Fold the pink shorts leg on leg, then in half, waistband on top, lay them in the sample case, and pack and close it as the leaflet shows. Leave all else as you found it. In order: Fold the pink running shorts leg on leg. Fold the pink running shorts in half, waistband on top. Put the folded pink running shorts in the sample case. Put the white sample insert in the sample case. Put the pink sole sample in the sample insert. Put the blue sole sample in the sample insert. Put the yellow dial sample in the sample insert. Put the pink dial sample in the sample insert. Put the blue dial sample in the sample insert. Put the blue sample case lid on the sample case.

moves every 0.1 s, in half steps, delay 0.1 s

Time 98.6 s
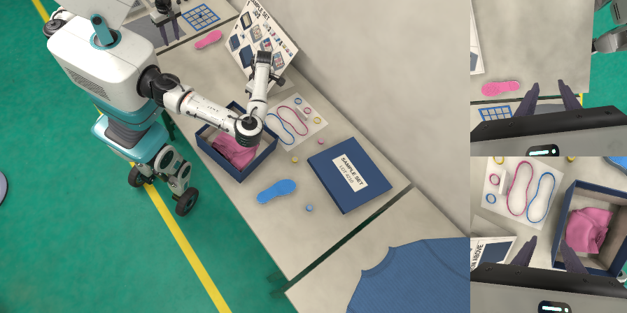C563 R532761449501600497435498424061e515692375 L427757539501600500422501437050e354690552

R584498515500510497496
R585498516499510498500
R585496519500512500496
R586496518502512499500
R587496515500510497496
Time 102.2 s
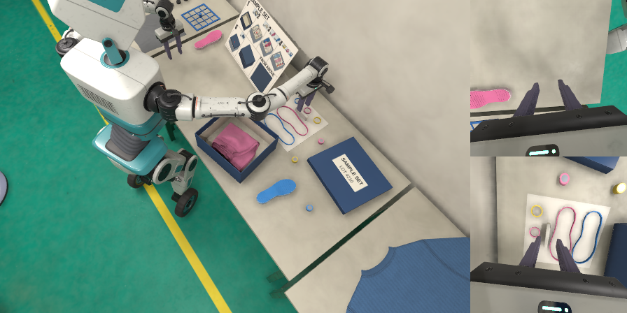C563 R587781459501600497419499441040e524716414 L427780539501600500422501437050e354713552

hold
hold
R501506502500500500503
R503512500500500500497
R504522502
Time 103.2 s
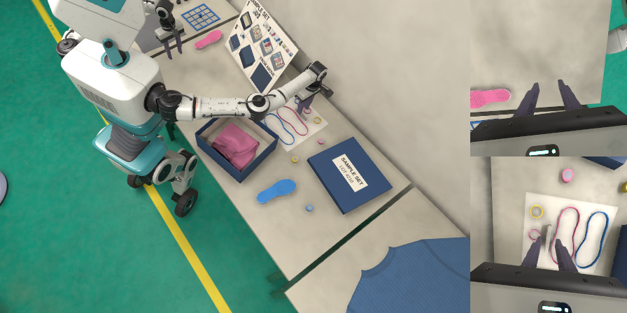C563 R587788459501600497419499441035e524719415 L427780539501600500422501437050e354713552

R501528502
R501526502
R501520502
R501516502
hold
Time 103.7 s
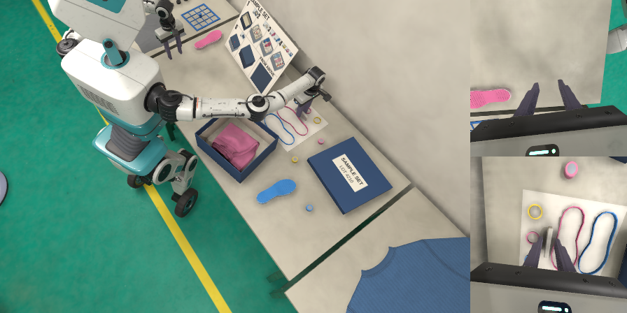C563 R588795459501600496419499441031e524722417 L427780539501600500422501437050e354713552

R500502500500500500503
hold
hold
R500500500500500500495
hold
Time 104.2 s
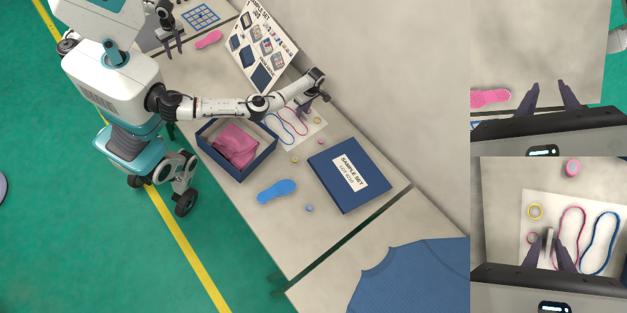C563 R588796459501600497419499441034e524722417 L427780539501600500422501437050e354713552

hold
R500500500500500500466
hold
hold
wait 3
R500494500
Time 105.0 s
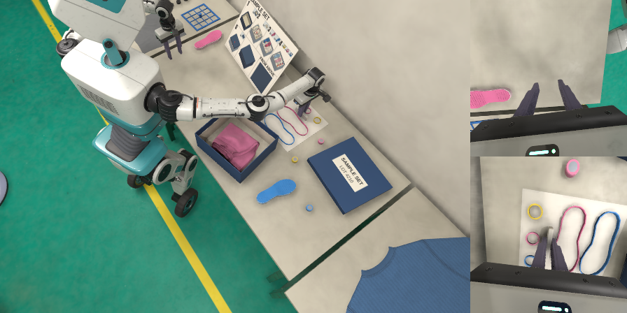C563 R588796459501600497419499441011e524722417 L427780539501600500422501437050e354713552

R498490501
R499484498
R499480498
R500474500
R500472500
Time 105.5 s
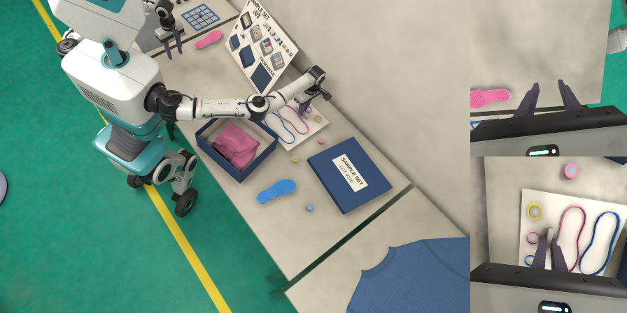C563 R588793459501600497419499441011e524721416 L427780539501600500422501437050e354713552

R499470498
R499468498
R499464498
R497460497
R496456498
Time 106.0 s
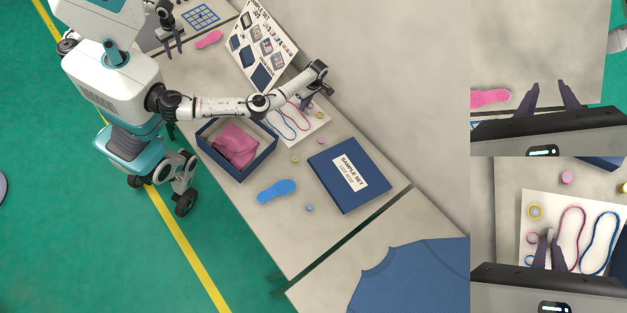C563 R588784459501600497419499441011e524718415 L427780539501600500422501437050e354713552

R494452499
R493444501
R493438498
R492438496
R490444498498500501500
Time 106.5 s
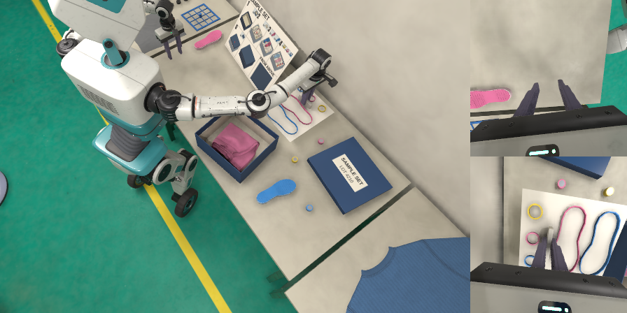C563 R586769458501600497419499441011e524713414 L427780539501600500422501437050e354713552

R492458496498502501500
R489472493500506500500
R479482486500512500500
R468486479500518500500
R459488471500520503500
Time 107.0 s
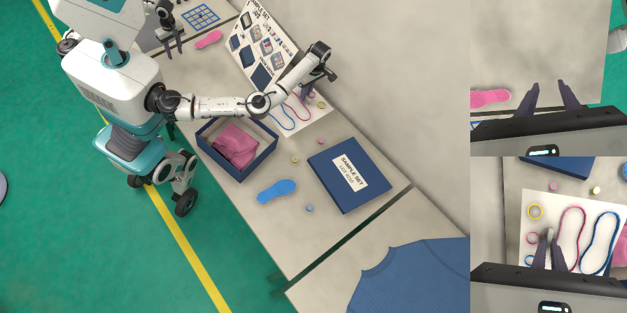C563 R582760456501600496415499447011e524710410 L427780539501600500422501437050e354713552

R453490464500520503500
R448492457500520503500
R445494457500520503500
R450496460500520503500
R456496464500520503500
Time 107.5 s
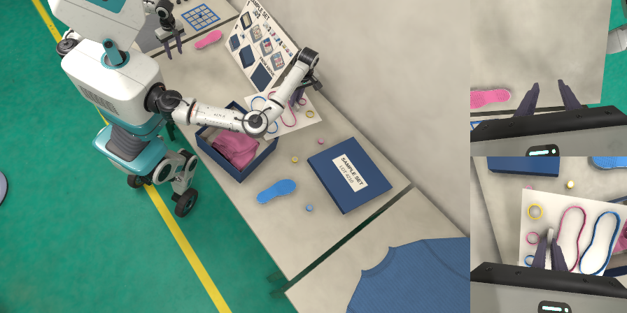C563 R569758445500600496407499464011e522712392 L427780539501600500422501437050e354713552

R462498469500520503500
R465500472500520500500
R466500474500522500500
R466500474500522503500
R469500474500520503500
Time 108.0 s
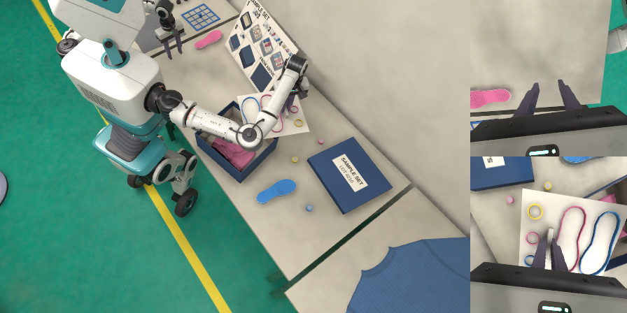C563 R559758437500600496401499484011e517712379 L427780539501600500422501437050e354713552

R470500475500520503500
R468500477500520500500
R467500475500520500500e482508471
R469498474500520503500e483510473
R470496475500520503500e481506474
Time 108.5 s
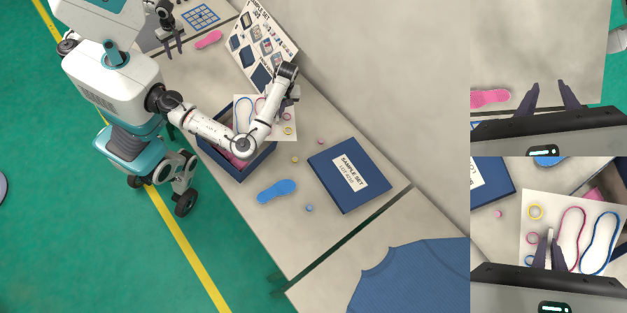C563 R550758429499600496400499504011e512713370 L427780539501600500422501437050e354713552

R470498475500520500500e480504472 Le501500502
R469500474498520501500
R471500474500522503500
R471502474500522503500
R468502477500520500500
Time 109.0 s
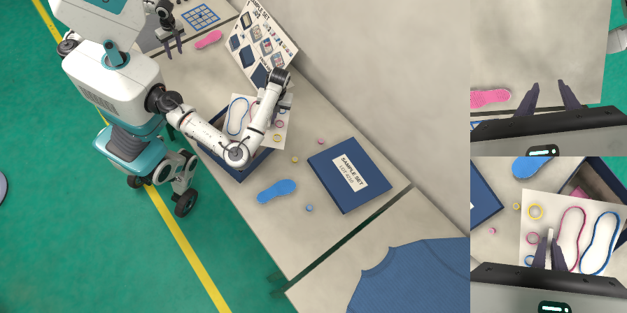C563 R541758422498600497403499524011e506715363 L427780539501600500422501437050e354713552

R470500478500520500500e475494472
R471500477500520500500e470488473
R471500474500520503500e469482471 Le499498498
R471502477500520503500e467480472
R471502477501520502500e466480474
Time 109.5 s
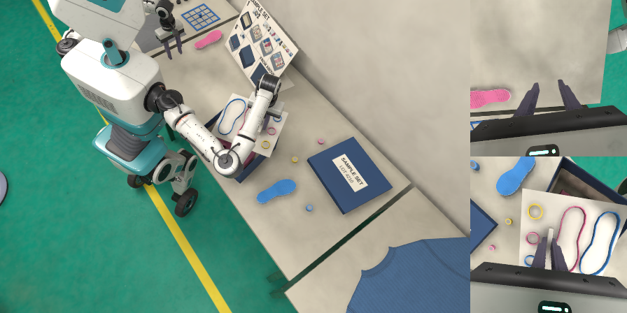C563 R534758416498600497408499540011e499712355 L427780539501600500422501437050e354713552

R470500478500520500500e464478475
R471498480500518500500e464474475
R474502480498516501500e466474476
R475502482501516502500e462472479
R475504482501514502500e465482482
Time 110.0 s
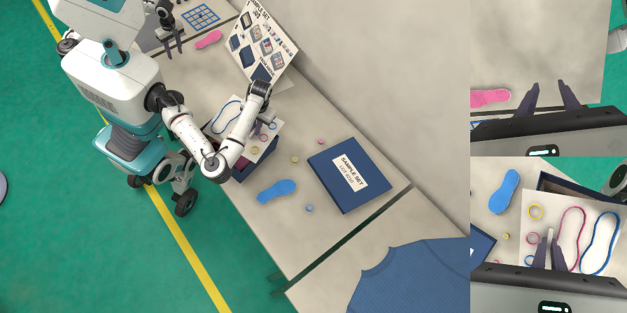C563 R525759409497600497418499557011e489706348 L427780539501600500422501437050e354713552

R476504483501512502500
R477508485500512500500
R479512486500510500500
R483512488500508500500
R487510490501506502500
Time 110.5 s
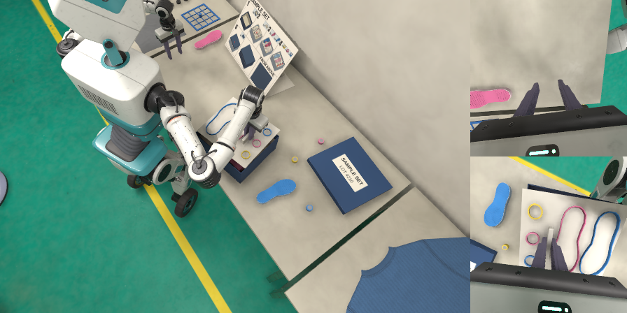C563 R519761405497600498424499565011e481703343 L427780539501600500422501437050e354713552

R488508492500504503500
R489506493500504500500
hold
hold
hold
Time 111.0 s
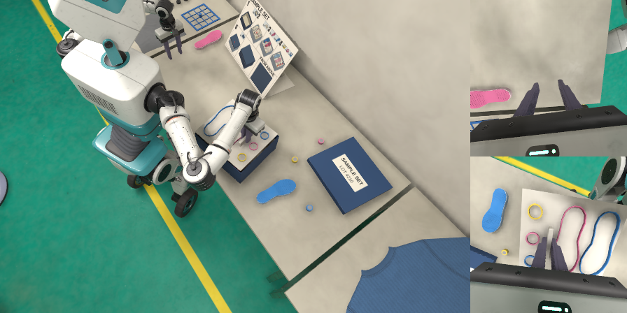C563 R516763403497600499427499569011e477703342 L427780539501600500422501437050e354713552

R502502499
R502506499
R502508499
R501506502
R503504503
